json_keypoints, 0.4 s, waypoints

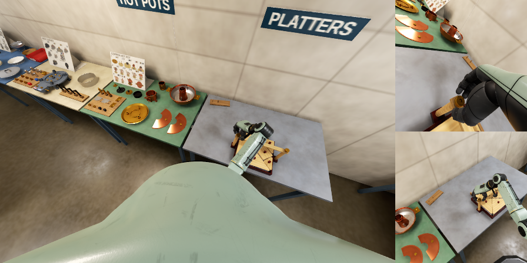R 573 -294 998, 0 -1 -100, 97 25 0, 34, tips 19 29 149, 31 82 150, 8 83 150, -13 48 79. Base. Camera 99 -1 1792, 54 -1 -84, -1 -100 0
{"arm": {"points": [573.1, -293.2, 1117.7, 547.1, -301.3, 997.7, 599.6, -287.5, 997.7], "thumb": [18.8, 29.2, 148.6], "index": [30.8, 82.4, 149.9], "middle": [8.0, 82.8, 149.8], "ring": [-13.3, 48.3, 79.5]}, "base": [0.0, 0.0, 0.000]}

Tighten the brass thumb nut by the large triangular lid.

{"arm": {"points": [574.6, -294.1, 1118.5, 555.9, -313.9, 998.5, 593.1, -274.1, 998.5], "thumb": [19.0, 29.1, 148.6], "index": [30.8, 83.2, 149.6], "middle": [7.9, 83.5, 149.6], "ring": [-13.3, 48.3, 79.6]}, "base": [0.2, 0.0, 0.000]}
